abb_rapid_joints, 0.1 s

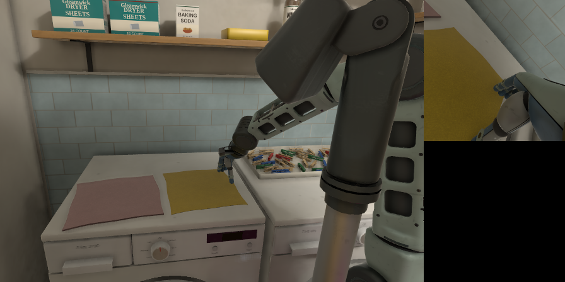R joints -8 3 23 123 -38 22 51, 733 183 889, 2 0 -100, 98 21 2, 81, tips 13 -8 104, 18 86 105, 3 86 105, -10 87 102, -24 86 87. Camera -96 398 1294, 93 -18 -31, -18 -98 3
MoveAbsJ [-8.3,3.4,23.3,122.7,-37.8,21.8,50.5], vmax, fine, tool0;
g_MoveTo 80.6;
Set_thumb [12.7,-7.6,104.2];
Set_index [17.7,86.2,105.2];
Set_middle [3.3,85.9,105.4];
Set_ring [-10.5,86.8,102.2];
Set_little [-23.6,85.9,86.7];

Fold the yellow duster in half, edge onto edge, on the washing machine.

MoveAbsJ [-5.1,0.2,24.8,123.7,-20.4,19.6,27.7], vmax, fine, tool0;
g_MoveTo 75.0;
Set_thumb [12.9,-3.4,104.5];
Set_index [17.7,82.5,105.4];
Set_middle [3.3,82.6,105.5];
Set_ring [-10.5,83.2,102.2];
Set_little [-23.6,84.4,87.7];
